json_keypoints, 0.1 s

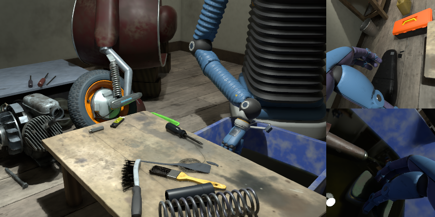R 504 -256 46, 0 0 -100, 71 -70 0, 43, tips 15 8 144, 24 67 143, 6 65 142, -10 63 139. L 875 -15 653, 0 0 -100, -100 0 0, 116, tips 15 27 139, 23 -111 142, 6 -111 142, -11 -112 137. Camera 1708 -417 770, -92 -10 -38, -10 99 -1
{"right": {"points": [503.5, -256.0, 166.0, 481.3, -234.0, 45.9, 526.1, -278.2, 46.1], "thumb": [14.8, 8.0, 143.8], "index": [23.8, 66.9, 142.6], "middle": [6.2, 65.1, 142.4], "ring": [-10.3, 63.1, 138.6]}, "left": {"points": [875.5, -15.2, 773.5, 807.2, -15.0, 653.6, 943.4, -15.0, 653.3], "thumb": [15.1, 26.8, 138.8], "index": [23.1, -110.9, 142.2], "middle": [6.0, -110.8, 142.1], "ring": [-10.5, -111.5, 137.5]}}

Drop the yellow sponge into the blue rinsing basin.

{"right": {"points": [503.5, -256.0, 166.0, 482.5, -235.1, 46.0, 525.0, -277.1, 46.1], "thumb": [14.8, 9.0, 144.8], "index": [22.8, 66.9, 142.6], "middle": [6.2, 66.1, 142.5], "ring": [-10.3, 64.1, 137.6]}, "left": {"points": [875.2, -15.1, 773.6, 807.0, -15.0, 653.7, 943.2, -15.0, 653.6]}}
